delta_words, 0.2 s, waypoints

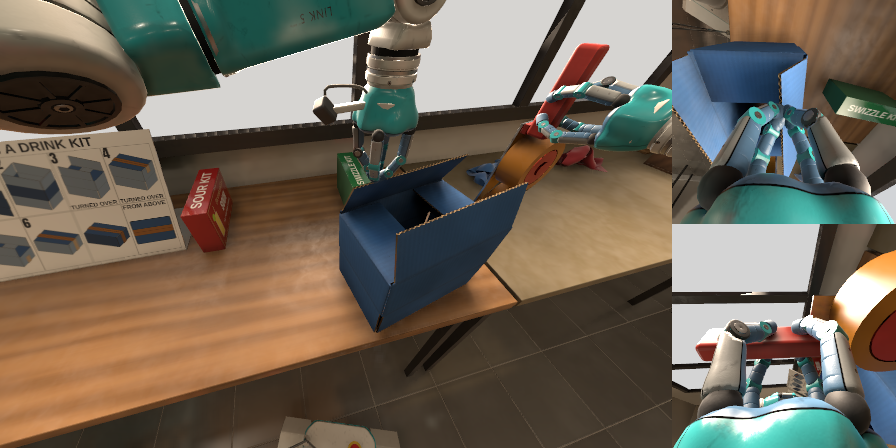R 364 118 401, -45 7 89, -60 72 -36, 27, tips 0 -20 123, 20 0 122, 0 21 123, -21 0 123. L 65 192 315, 0 100 0, -94 0 33, 0, tips 0 4 124, 5 0 123, 0 -5 122, -5 0 124. Base. Head 6 44. Camera 468, 0 69 72, 100 0 0

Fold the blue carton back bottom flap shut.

R up 1 tipaway 0 close 15t499525486i462503469m497458459r540503469 L right 5 down 9 near 11 tipaway 0t500468471i462500457m500537459r542500455 B500500500
